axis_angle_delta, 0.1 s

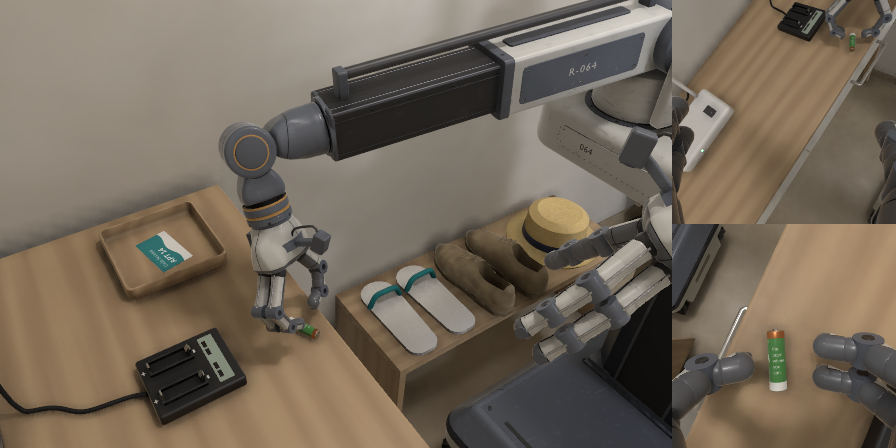R 660 -179 34, -6 42 -90, 88 45 16, 36, tips 0 -27 129, 12 26 130, -12 26 130. L 578 109 295, 55 -44 -71, -80 -52 -30, 126, tips 0 75 145, 12 -74 147, -12 -74 147. Camera 914 308 662, -41 -65 -64, -85 53 0

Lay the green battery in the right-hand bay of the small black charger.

right position: -0.2 -0.6 -0.9; rotation: -0.13 0.98 0.11 1.2; thumb: 0.0 0.0 0.0; index: 0.0 0.0 0.0; middle: 0.0 0.0 0.0
